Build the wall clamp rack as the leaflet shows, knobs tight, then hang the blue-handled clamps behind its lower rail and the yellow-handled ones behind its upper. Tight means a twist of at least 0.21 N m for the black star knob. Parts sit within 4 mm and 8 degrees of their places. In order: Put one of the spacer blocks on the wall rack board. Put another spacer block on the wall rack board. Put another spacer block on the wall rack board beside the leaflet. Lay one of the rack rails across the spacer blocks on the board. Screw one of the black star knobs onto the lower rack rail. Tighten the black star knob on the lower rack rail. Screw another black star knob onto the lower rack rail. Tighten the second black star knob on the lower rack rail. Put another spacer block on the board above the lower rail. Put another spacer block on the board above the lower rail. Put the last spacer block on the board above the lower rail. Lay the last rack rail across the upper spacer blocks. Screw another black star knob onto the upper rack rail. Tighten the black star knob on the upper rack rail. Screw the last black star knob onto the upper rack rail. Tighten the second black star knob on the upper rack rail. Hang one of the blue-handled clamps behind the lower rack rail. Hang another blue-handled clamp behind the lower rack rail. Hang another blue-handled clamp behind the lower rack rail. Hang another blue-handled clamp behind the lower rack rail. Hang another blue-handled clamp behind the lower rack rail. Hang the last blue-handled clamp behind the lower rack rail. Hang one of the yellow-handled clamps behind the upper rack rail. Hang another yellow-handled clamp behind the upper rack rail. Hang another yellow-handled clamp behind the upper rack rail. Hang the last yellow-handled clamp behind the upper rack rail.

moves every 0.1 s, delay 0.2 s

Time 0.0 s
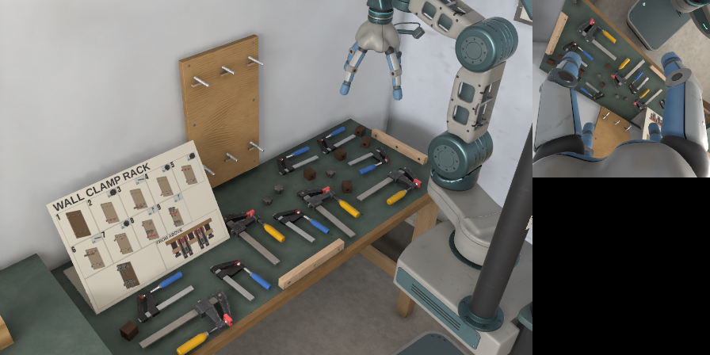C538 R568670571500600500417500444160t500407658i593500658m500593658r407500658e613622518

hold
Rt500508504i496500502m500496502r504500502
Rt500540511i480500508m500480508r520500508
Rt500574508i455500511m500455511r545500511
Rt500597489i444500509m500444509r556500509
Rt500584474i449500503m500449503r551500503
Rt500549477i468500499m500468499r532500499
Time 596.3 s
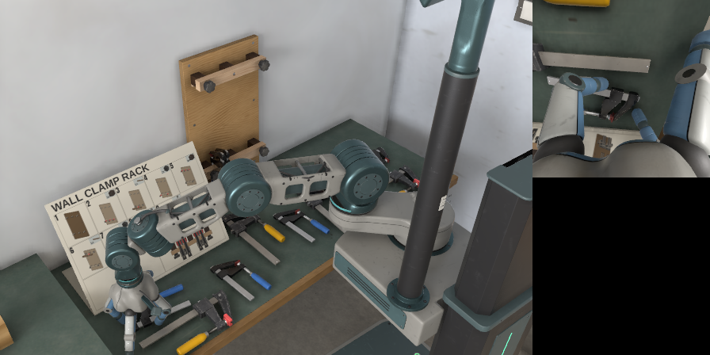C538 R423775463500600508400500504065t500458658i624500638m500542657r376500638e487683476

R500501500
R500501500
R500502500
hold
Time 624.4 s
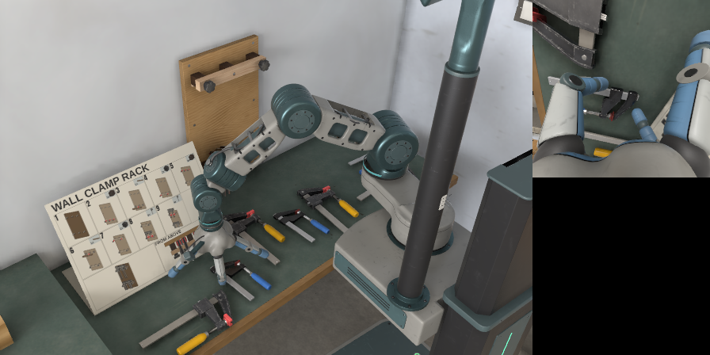C538 R468775504507600502480499598064t500458658i624500638m500541657r376500638e515660514

hold
R500501500
R500502500
hold
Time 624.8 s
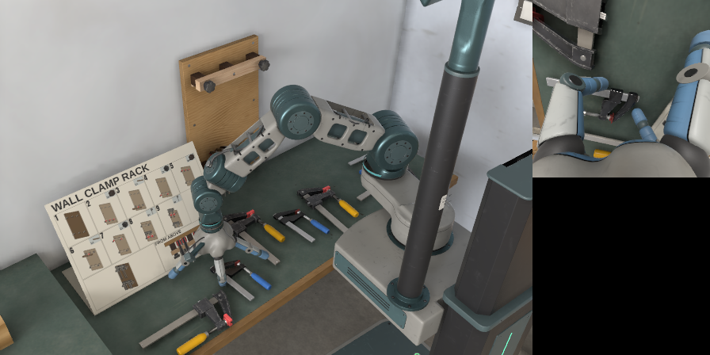C538 R468775504507600502480499598064t500458658i624500638m500541657r376500638e515661514

R500501500
hold
R501501500
hold
R500501500
R500502500
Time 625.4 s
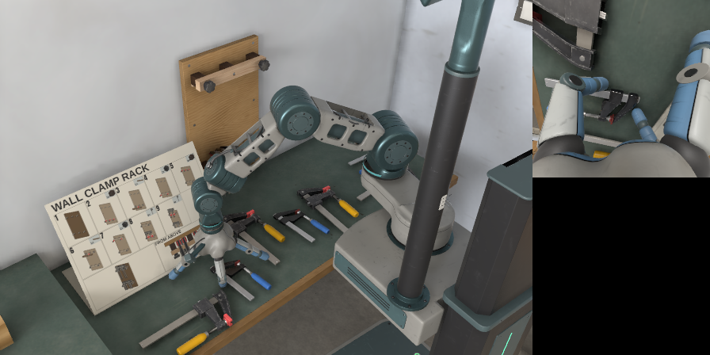C538 R468776504507600502480500598063t500459657i624500638m500541657r376500638e515661514

R500500500
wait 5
R500500501t500504500m500497500
Rt500505500m500495500
Rt500505500
R500500501t500505500m500495500
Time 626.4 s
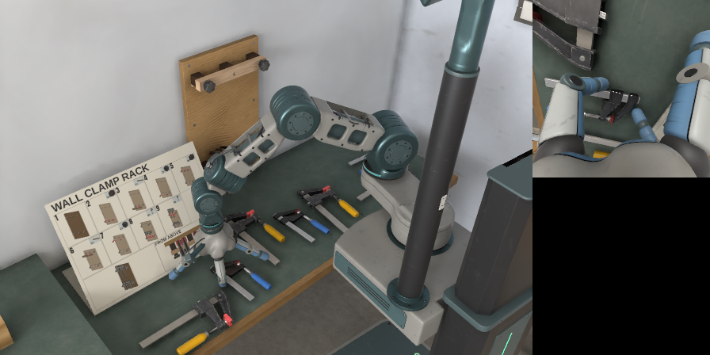C538 R468776504507600502480499598059t500461658i624500638m500539657r376500638e515661514

Rt500505500m500499500
Rt500505500m500501500
Rt500505498i499500501m500492498
Rt500512495i495500504m500478492r503500503
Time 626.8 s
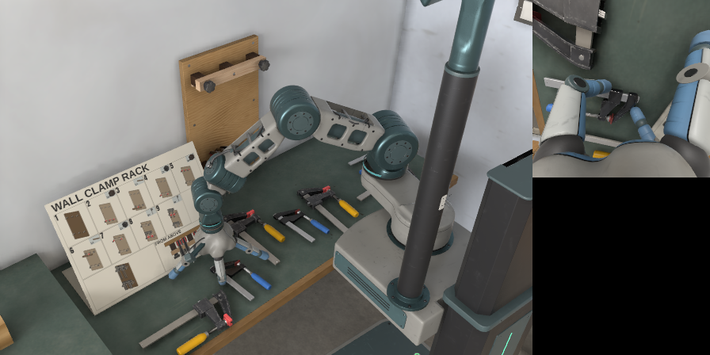C538 R468776504507600502480499598053t500466658i624500638m500537658r376500638e515661514

Rt500519491i493500506m500466485r507500506
Rt500520491i493500506m500466484r507500506
Rt500521491i493500505m500466484r507500506
Rt500520491i493500505r507500505
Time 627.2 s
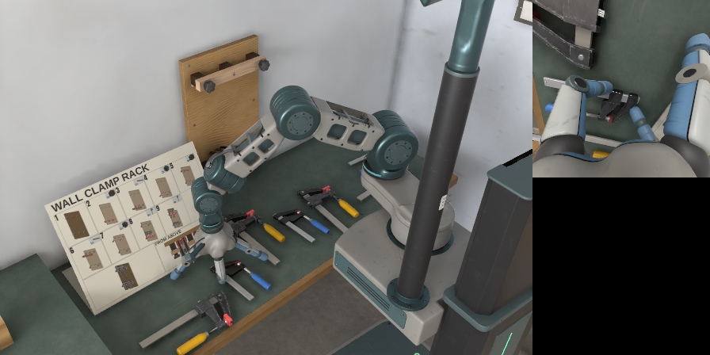C538 R468776504507600502480499598048t500468657i618500643m500535657r381500643e515661514

Ri493500505m500466483r507500505
R500498500i493500505r507500505
R500496500i493500505r507500505
R500493500i493500504r507500505
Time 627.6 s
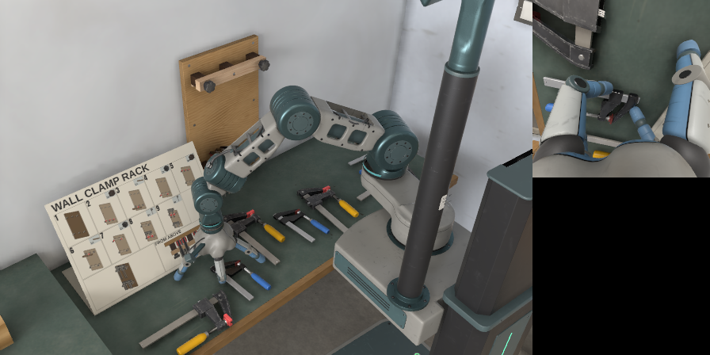C538 R468776504507600502480499598048t500468656i609500650m500535657r390500649e515661514

R500492500
R501490500i496500502r501500500
R501490500i496500502r497500498
R500488500t500519492i495500502r497500498
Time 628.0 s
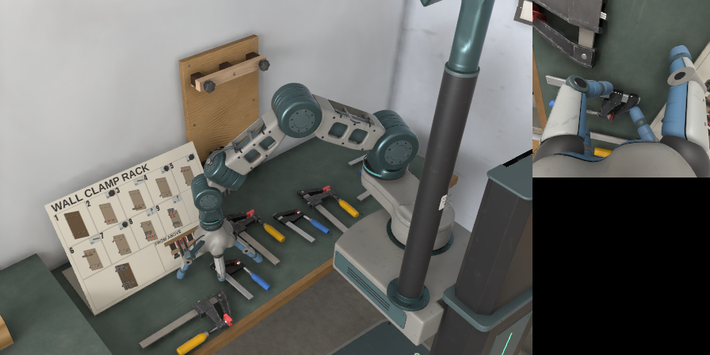C538 R468773504507600502480499598048t500468656i603500653m500535657r395500653e516659515

R500488500r501500501
R500489500500500499500
R500490500i498500501r501500500
R500492500r497500498
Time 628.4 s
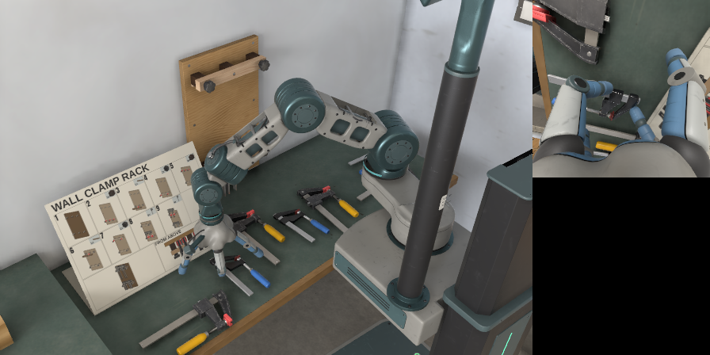C538 R469768504507600502480499598048t500468656i598500655m500535657r394500652e518656515

R500493500
R500494500
R500496500
R501498500
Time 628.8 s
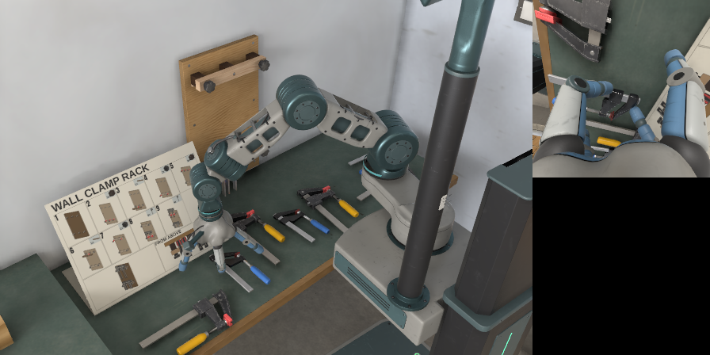C538 R468765504507600502480499598048t500468656i597500656m500535657r392500651e518655515

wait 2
Rt500518494i508500496m500465483r495500497
Ri513500493
Rt500518493i513500493r504500502
Rt500520492i512500492m500467484r512500508
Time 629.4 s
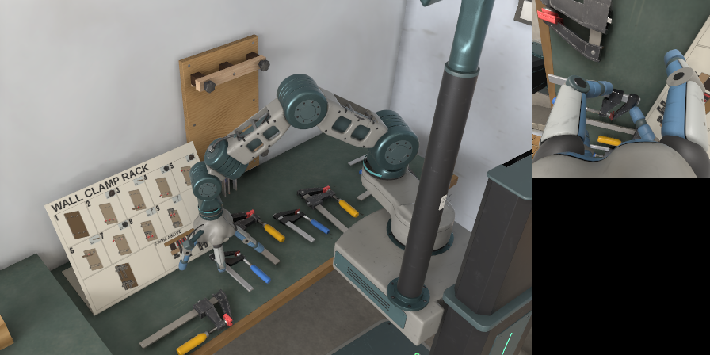C538 R469765504507600502480499598048t500467657i600500654m500534657r389500649e519654515

Ri509500493m500468484
Ri508500494r513500507
Ri509500493r513500506
Ri508500494r513500506
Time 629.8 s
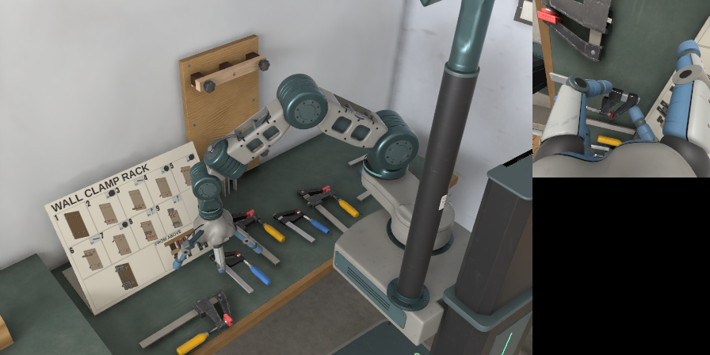C538 R469765504508600502480499598048t500466658i614500645m500534657r399500655e519654515

Rr514500505
Rr514500505
hold
hold
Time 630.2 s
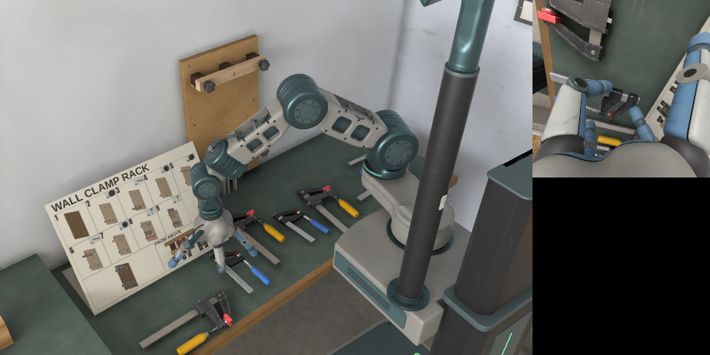C538 R469765504507600502480499598048t500466658i623500639m500534657r414500662e519654515

Ri504500496r495500498
Rr506500501
Rr514500503
Rr514500503
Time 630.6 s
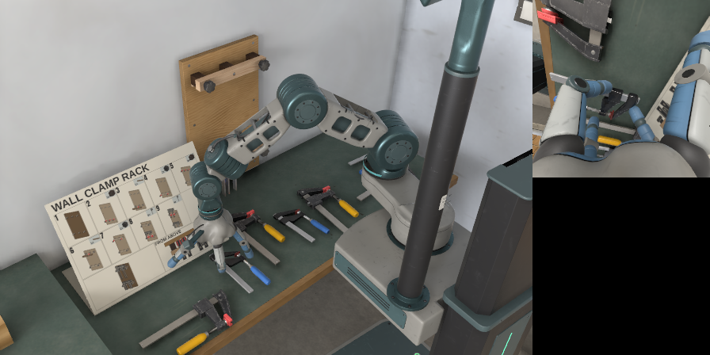C538 R469765504508600502480499598048t500466658i625500637m500534657r419500664e519654515

Rr514500502
Rr514500502
Rr514500501
Rr514500501
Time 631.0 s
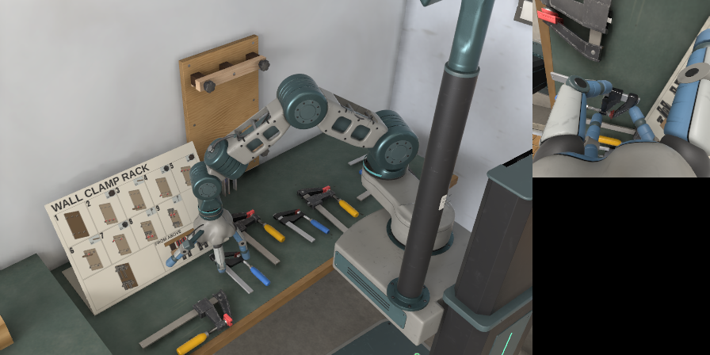C538 R469765504508600502480499598048t500466658i627500635m500534657r435500667e519654515

hold
hold
Rr495500499
Rr509500499
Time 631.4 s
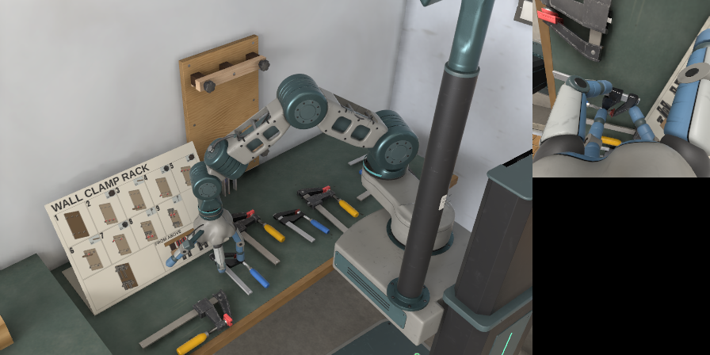C538 R469765504508600502480499598048t500466658i627500635m500534657r449500668e519654515

hold
hold
Rr503500500
Rr498500500
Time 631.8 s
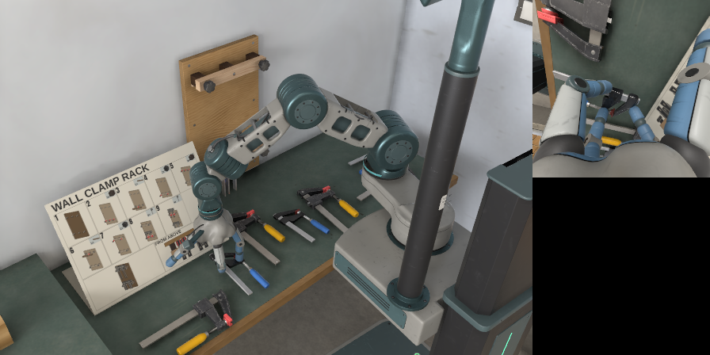C538 R469765504508600502480499598048t500466658i627500635m500534657r455500667e519654515

Rr496500500
hold
hold
Rr502500499
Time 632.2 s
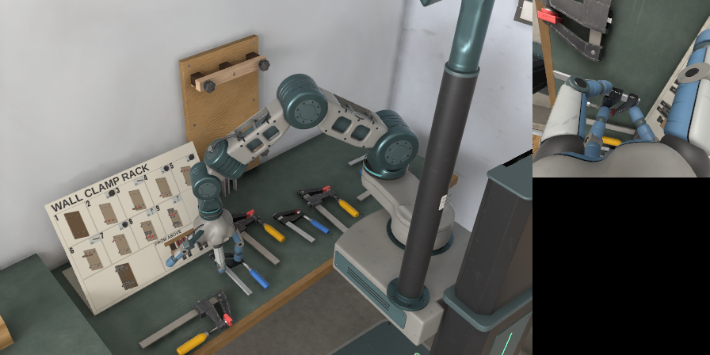C538 R469765504508600502480499598048t500466658i627500635m500534657r453500667e519654515

Rr502500499
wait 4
Rr501500499
hold
hold
R501491500500499501500
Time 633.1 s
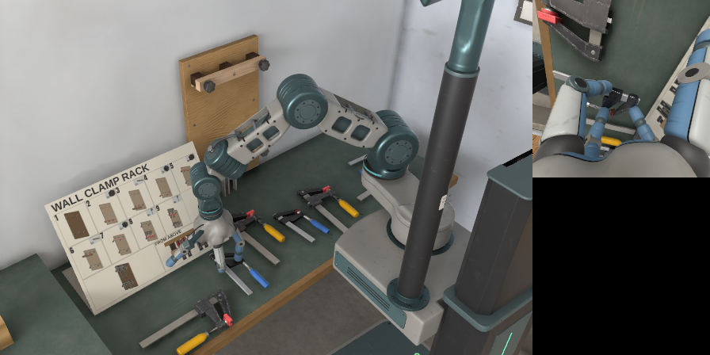C538 R469765504508600502480499598048t500466658i627500635m500534657r454500666e519654515

R503482499500498502500
R506472499501497504500
R507467500502496506500
R509468503502495507500
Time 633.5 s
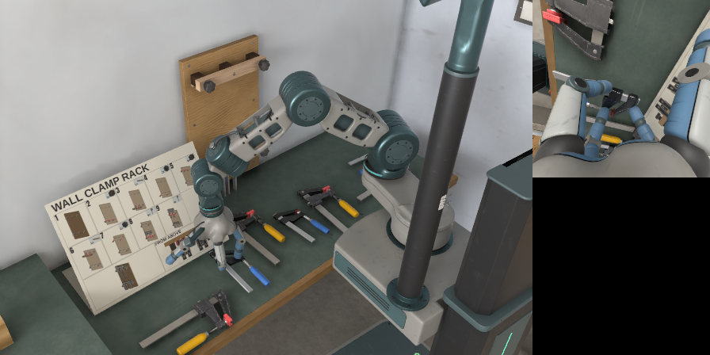C538 R469760504505600503478498598048t500466658i627500635m500534657r454500665e523649516

R511474506503493509500
R512479508503493510500
R513481508503493510500
R515484510503493510500
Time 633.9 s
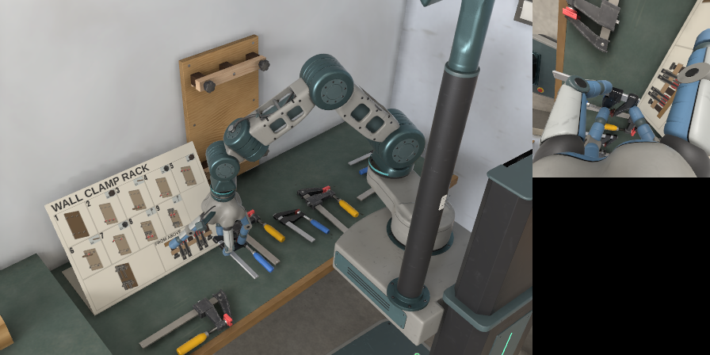C538 R474747506490599507469490595048t500466658i627500635m500533657r454500665e537640517

R516486511504492510500
R517487511504492510500
R517488511503493510500
R518489512503493510500
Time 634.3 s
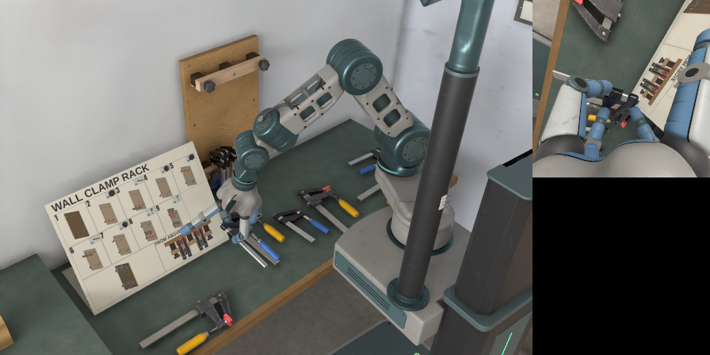C538 R479741510475596510462481590048t500466658i627500635m500533657r454500665e551633519

R518489514503493510500
R519490514503493510500
R519490514503493510500
R519490513503492510500
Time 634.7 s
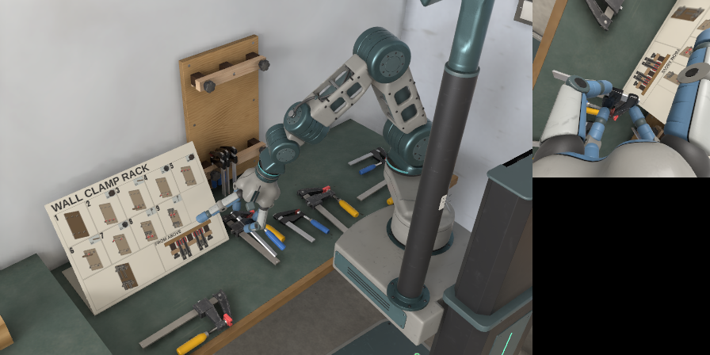C538 R486736515459591510456471585048t500466658i627500635m500533657r454500665e566628523

R518489513503492510500
R518488514503493510500
R517488515503493510500
R516487515503493511500e533497503
